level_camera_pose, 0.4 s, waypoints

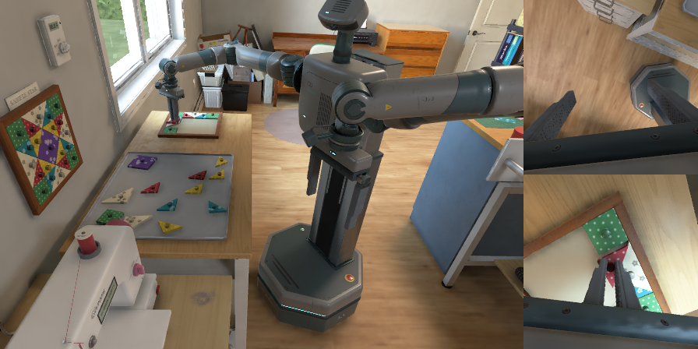R -416 691 1510, 0 100 1, -83 0 56, 14. L 184 476 583, 0 100 0, -51 0 86, 128. Base. Camera 1594, 3 56 83, 100 -5 0
R396673627500600501417500556014 L546619396500600500449500586128 B500500500

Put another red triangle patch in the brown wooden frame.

R396673628500600500417500556007
